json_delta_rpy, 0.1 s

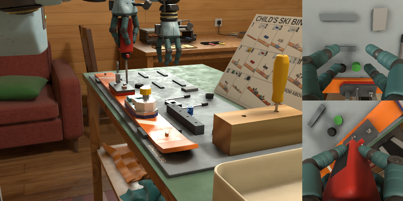R 374 80 1008, 2 5 -100, -69 -72 -4, 15, tips 20 -15 128, 19 16 128, -19 17 129, -19 -19 130. L 534 99 930, 0 0 -100, 0 -100 0, 39, tips 19 28 131, 19 -28 131, -19 -28 131, -19 28 131. Base. Camera 89 -955 1140, 32 90 -30, 94 -34 0

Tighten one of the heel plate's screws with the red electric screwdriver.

{"right": {"grip": 0.00}, "left": {"grip": 0.36}}
